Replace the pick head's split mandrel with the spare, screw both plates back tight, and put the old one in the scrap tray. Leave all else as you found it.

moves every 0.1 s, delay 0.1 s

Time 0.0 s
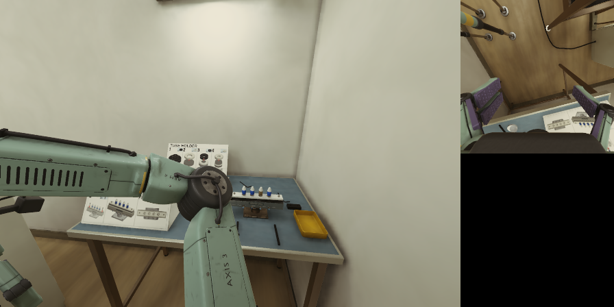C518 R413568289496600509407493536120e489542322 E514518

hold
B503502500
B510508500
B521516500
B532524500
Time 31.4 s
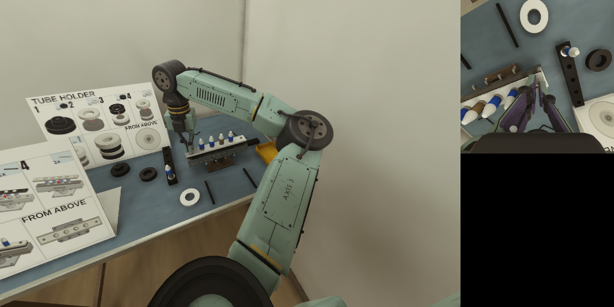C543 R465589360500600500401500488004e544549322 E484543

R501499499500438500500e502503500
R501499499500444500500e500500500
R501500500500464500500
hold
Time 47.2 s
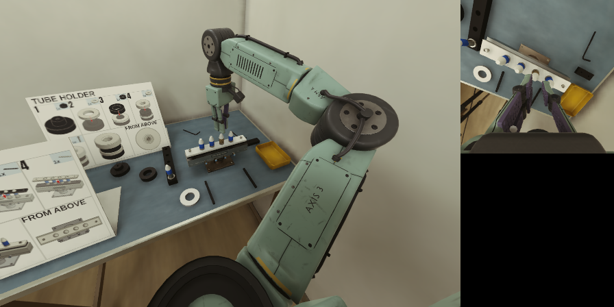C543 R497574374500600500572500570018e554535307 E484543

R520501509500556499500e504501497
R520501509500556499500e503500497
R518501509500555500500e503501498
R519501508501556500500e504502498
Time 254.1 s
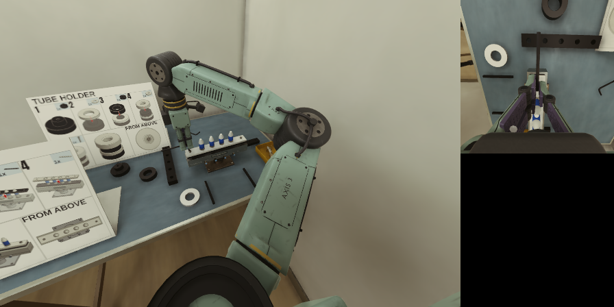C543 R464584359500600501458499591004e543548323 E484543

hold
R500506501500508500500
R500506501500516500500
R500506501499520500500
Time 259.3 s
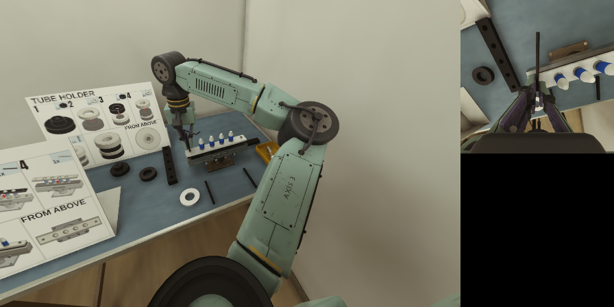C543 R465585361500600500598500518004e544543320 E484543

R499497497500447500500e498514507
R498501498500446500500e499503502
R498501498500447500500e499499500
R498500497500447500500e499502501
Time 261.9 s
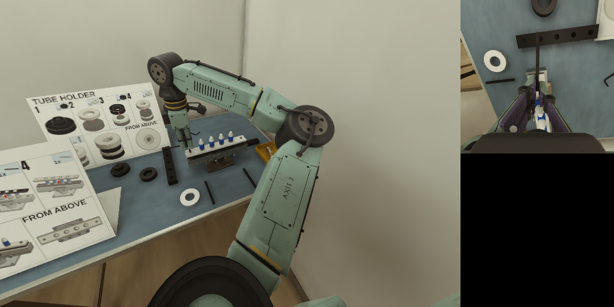C543 R464585360500600501471499596004e543546322 E484543

R500505501499519500500e501495497
R500505501500519500500e501495497
R500505501500519500500e501494497
R500505501500520500500
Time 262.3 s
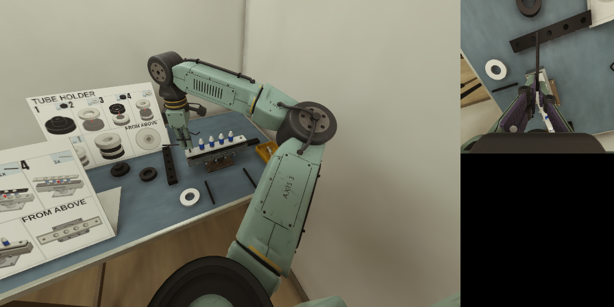C543 R464584360500600500495500600004e543543321 E484543

R500505501499520500500
R500505501499519501500
R500505501500519501500
R500505501500520500500e501494496
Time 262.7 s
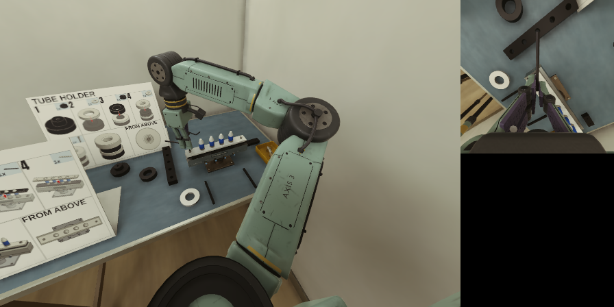C543 R464584361500600500522500597004e543541320 E484543

R500505501499520500500e500493496
R500505501499519500500e501497498
R501505501500519500500e502504501
R501505501500519500500e502509504
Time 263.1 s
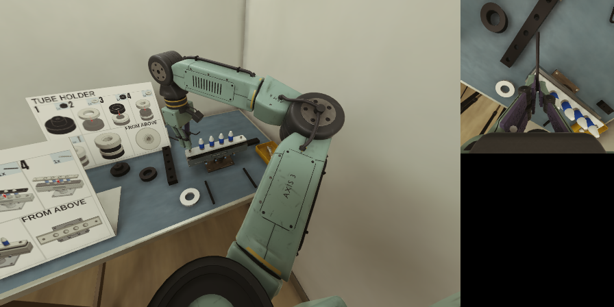C543 R464584361500600500548500587004e543538319 E484543

R501505501499519500500e502507502
R501505501499518500500
R500502500500512500500
R500502500
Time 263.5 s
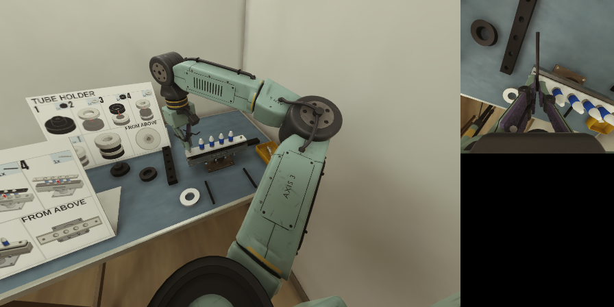C543 R464585361500600500570500572004e543540319 E484543

R500502500500501500500
hold
R500502500500501500500
R500502500500508500500
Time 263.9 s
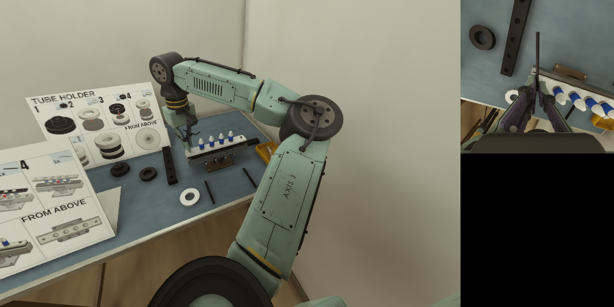C543 R464585361500600500573500568004e543540319 E484543

R501502501500515500500
R501502501500519500500
R501502500500520500500e501501500
R501502500500520500500e501506503
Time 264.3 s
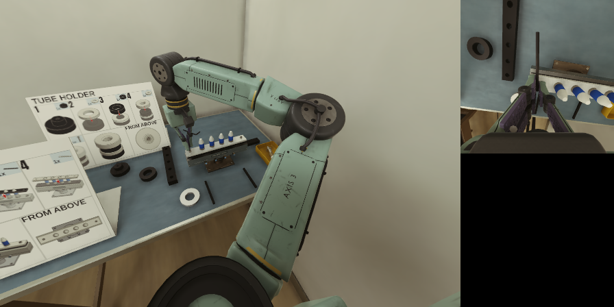C543 R465585361500600500585500552004e543538319 E484543

R501502500499520500500
R501502500499520500500
R501502500500520500500
R501502500500520500500
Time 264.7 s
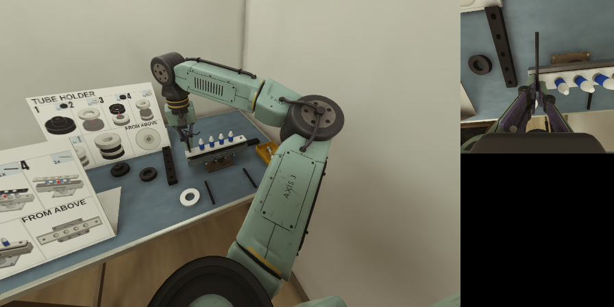C543 R465585362500600500596500527004e543539319 E484543

R501502500500520500500e501502500
R501502500499521500500e502508503
R501502500499521500500
R501502500500521500500
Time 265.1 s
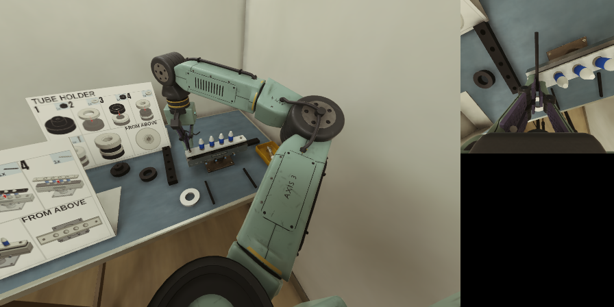C543 R465585362500600500600500500004e543540319 E484543

R501502499500521501500
R501502499500516501500
R501502500500511500500
R501502500499509500500
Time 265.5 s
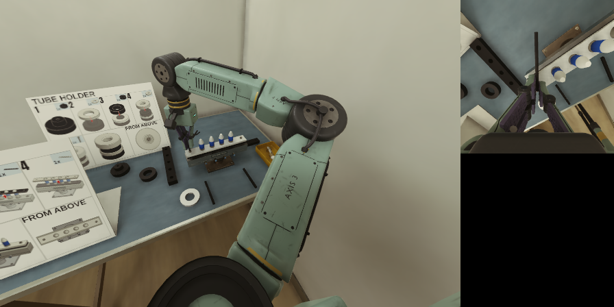C543 R466585361500600501597500478004e544539318 E484543

R501502500499509500500
R501502499500509501500
R501502499500509501500e502505501
R501502499500509500500
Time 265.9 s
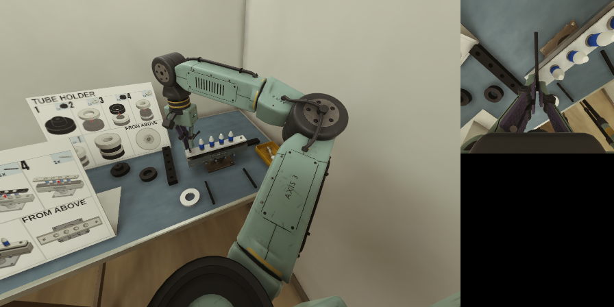C543 R466585361500600501595500469004e544538318 E484543

R501502500499509500500e501507503
R501502500499509501500
R501502499499509501500
R501502499500509501500
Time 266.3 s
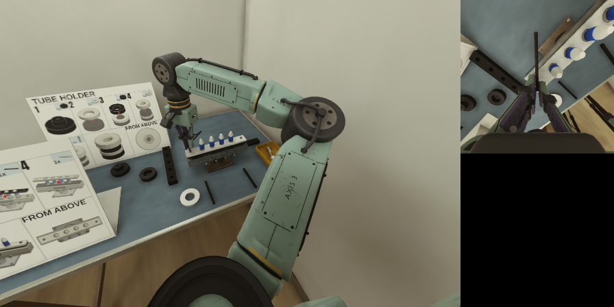C543 R466585361500600500592500460004e544540319 E484543

R501502499500509500500
R501502499500509500500
R501502499499509500500
R501502499499509501500
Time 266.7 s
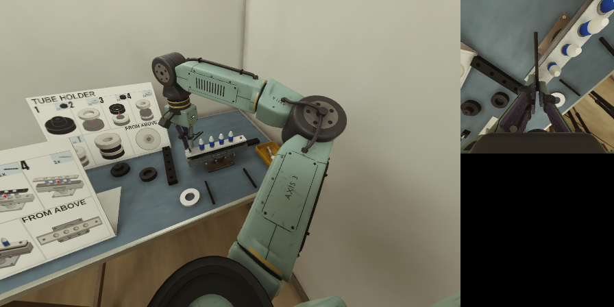C543 R466585361500600501588500452004e544540318 E484543

R501502499500509501500
R501502499500510501500
R501502499500509500500
hold
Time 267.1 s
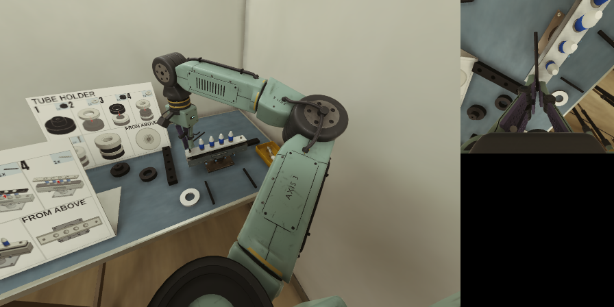C543 R466585361500600501583500444004e544539318 E484543

hold
R500502500499498501500
R500502500499493501500
R500502500500493501500
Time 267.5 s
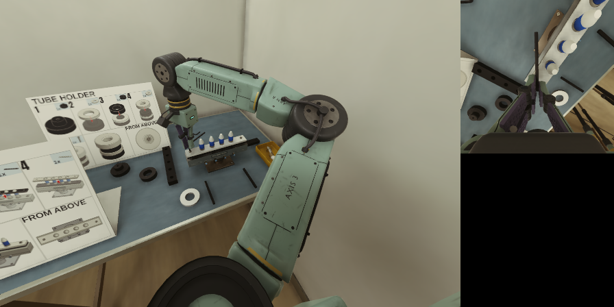C543 R466585361500600500584500445004e544539318 E484543

R500502500500497500500
hold
hold
R500500500
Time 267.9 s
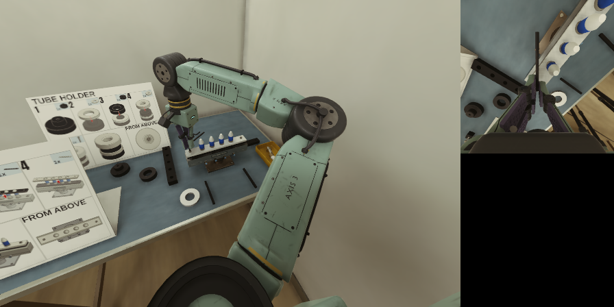C543 R466585361500600500586500449004e544540318 E484543

R500497500
R500487499500499500500
R501475500500496500500
R508469503500491500500
R517470508500484500500
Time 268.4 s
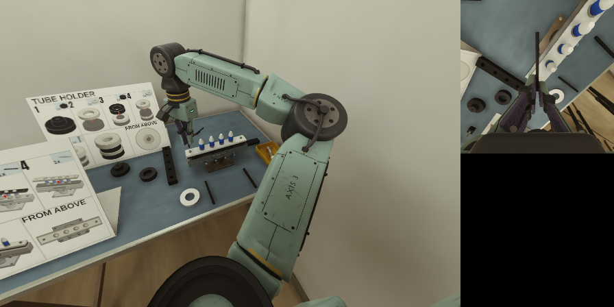C543 R467578361500600500588500452004e543538318 E484543

R531479514500475500500e510502494
R542490519500467500500e516510494
R551497523500462500500e519516495
R554500524500460499500e519516494
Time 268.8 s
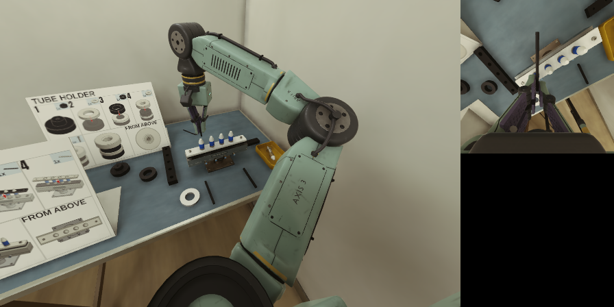C543 R481571368499600500599501490004e547539316 E484543

R553501524501460499500e516503489
R553501524501460499500e514502489
R549502522501463499500e511499490
R542507519500468499500e509499491
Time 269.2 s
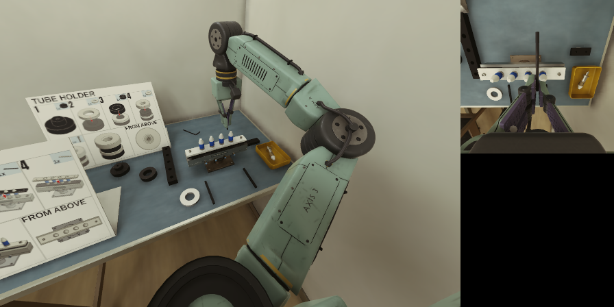C543 R503571378499600500589501545004e554543312 E484543

R530512514500477499500e507502494
R517516507501487500500
R506515503501494500500
R501511501
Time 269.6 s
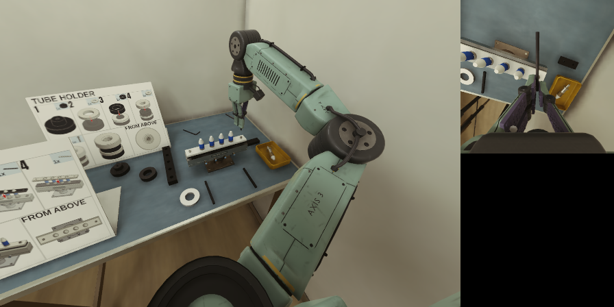C543 R514576383499600500573500568004e558545310 E484543

hold
R500502500
hold
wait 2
R500502500
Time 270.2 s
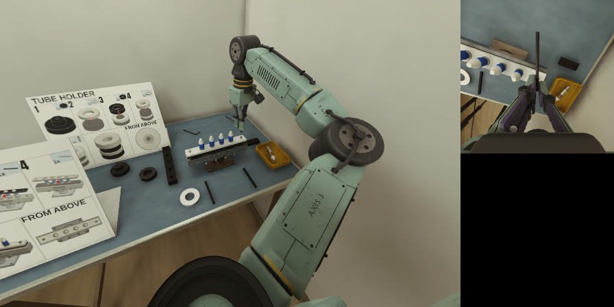C543 R514578383500600500572500569004e559546310 E484543

R500505500
R500509500
R500512500500499500500
R500512500500497500500
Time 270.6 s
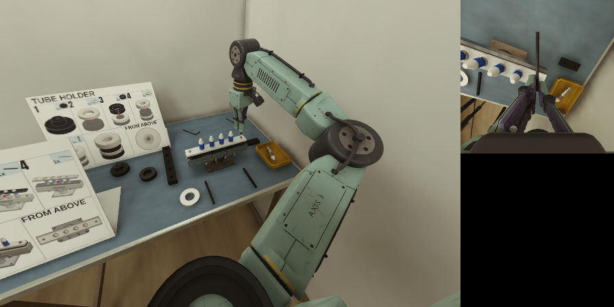C543 R514581383500600500572500569004e559548310 E484543

R500510500500494500500
R499507500500493500500
R499505500500492500500e501500499
R499504500500494500500e500496499
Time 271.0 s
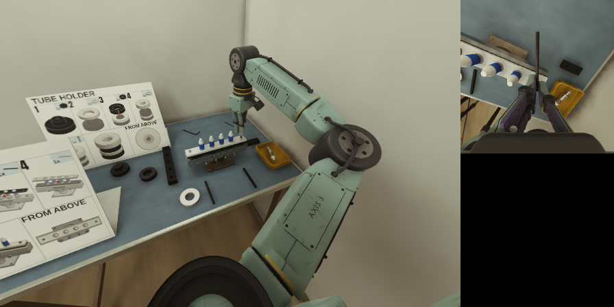C543 R514584383500600500567500575004e560550310 E484543

R500505500500496500500e500494498
hold
hold
R500505500499499500500
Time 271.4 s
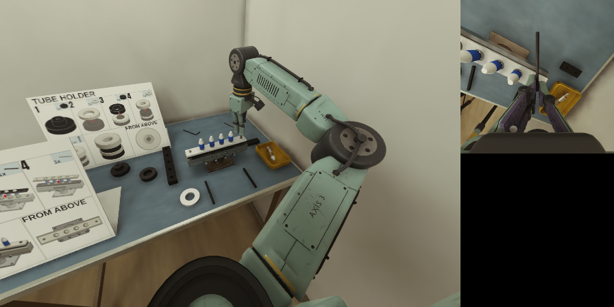C543 R514584383500600500563500578004e560548309 E484543

hold
hold
R500505501500508500500
R500505501500516500500
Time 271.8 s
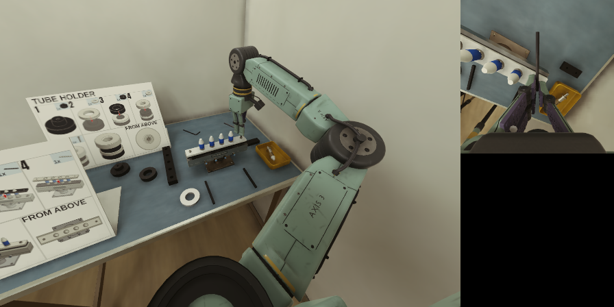C543 R514584383500600500563500578004e560548310 E484543

R501505501500521500500
R501505501500521500500e501497498
R501505501500521500500e500496498
R501505501499520500500e500497498
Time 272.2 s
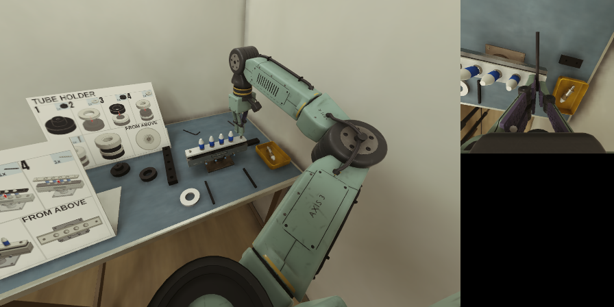C543 R514585383500600500582499558004e560547309 E484543

R501505501499520501500e500498499
R501505501500521500500
R501505501500521500500
R501505501500520500500
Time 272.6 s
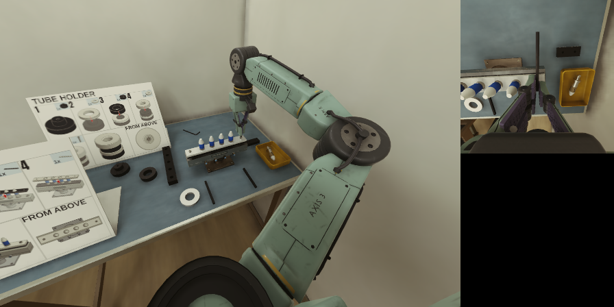C543 R514585383500600500595500531004e560545309 E484543

R501502500500520500500
R502502500500521500500
R502502500500520500500e500495498
R502502500500520500500
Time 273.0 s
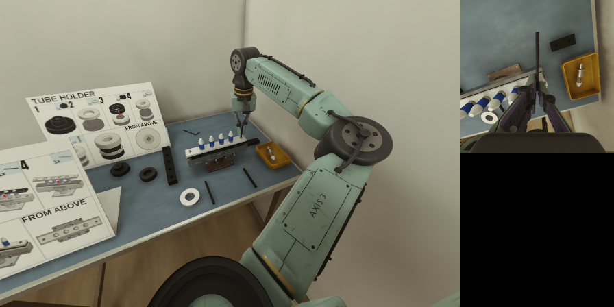C543 R515585383500600500600500504004e560545308 E484543

R502502500500521500500
R502502500500522500500
R502502500500522500500e500494497
R502502500500521500500
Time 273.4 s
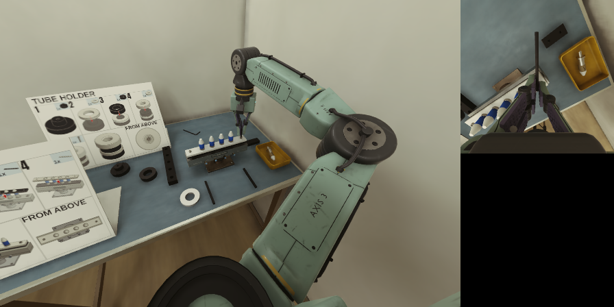C543 R515585383500600500597500476004e560543307 E484543

R501502500500517500500
R501502500500512500500
R501502500500510500500
R501502500500509500500
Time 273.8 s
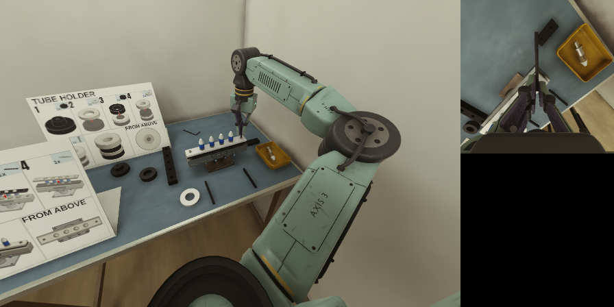C543 R515585383500600500591500458004e560541307 E484543

R501502500500509500500
R501502500500509501500
R501502500500509501500
R501502500500509500500
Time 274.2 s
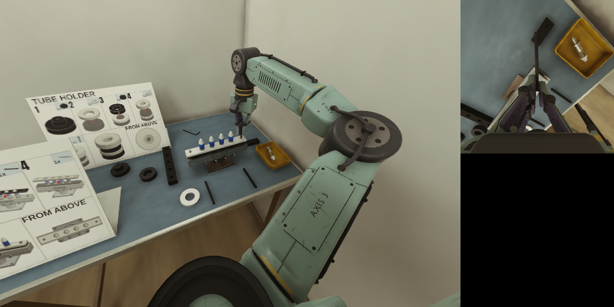C543 R516585383500600500586500450004e560541306 E484543

R501502500500509500500e499496498
R501502500500509500500
R501502500500510501500
R501502500500510501500
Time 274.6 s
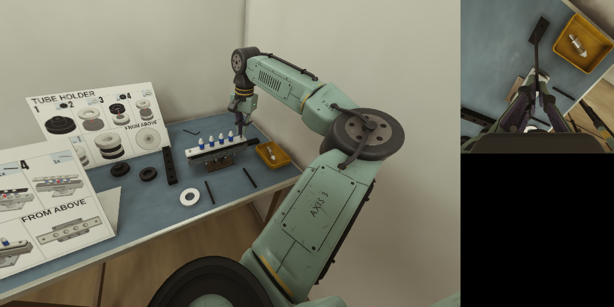C543 R516585383500600500582500442004e559540306 E484543

R501502500500509500500
R501502500500509500500
R501502500500510500500
R501502500500510501500
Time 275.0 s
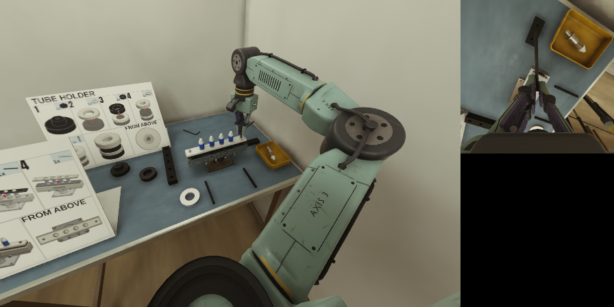C543 R516585383500600500576500435004e559539306 E484543

R501502500500510501500
R501502499500509500500
R501502499500510500500
R501502499500510500500
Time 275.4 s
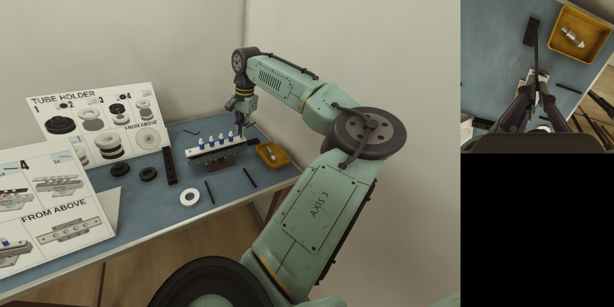C543 R516585383501600500569499428004e559539305 E484543

R500500500500500500500
hold
hold
hold
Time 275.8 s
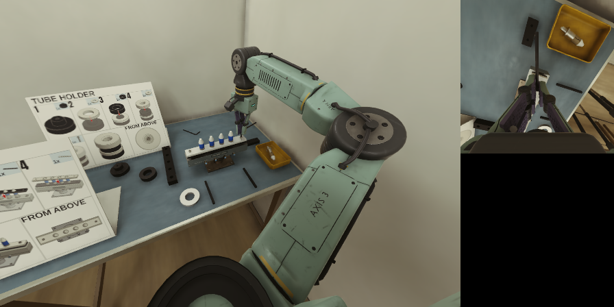C543 R516585383501600500568499427004e559539305 E484543

hold
R500501500500507500500
R501502500500515500500
R501502499500519500500
R501502499500520500500
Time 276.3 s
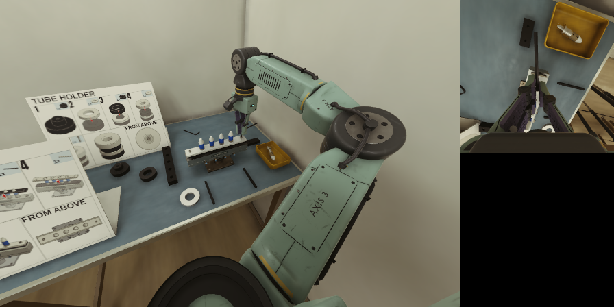C543 R516585383501600499560499420004e559539306 E484543

R500502499500515500500
R500502500
hold
hold
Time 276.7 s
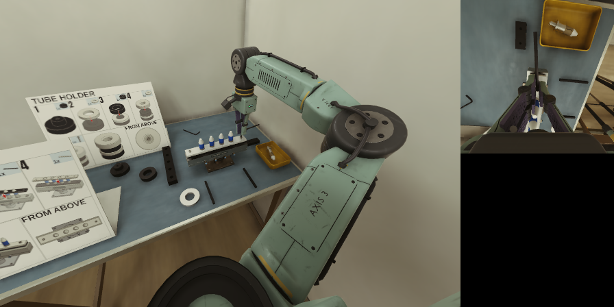C543 R516585383501600499549499413004e559538305 E484543

R500502500501498501500
R500502500501493501500
R500502500500493501500
hold
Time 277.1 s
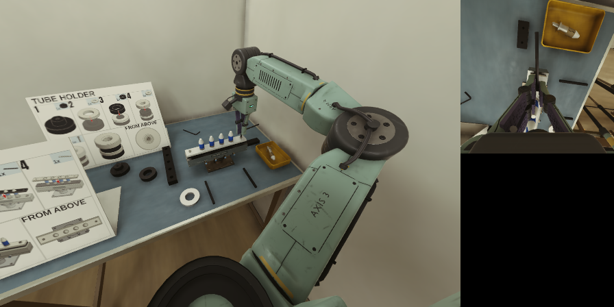C543 R516585383501600500555500416004e559539305 E484543

hold
R500500500
R500496500
R500487500500499499500
R500476501500496499500
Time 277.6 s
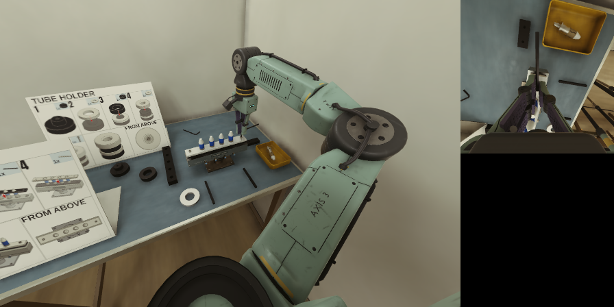C543 R516585383500600499556499417004e559539305 E484543

R500467506499489498500
R501466514498480496500
R503475527496468494500
R504489538495457493500e458501533
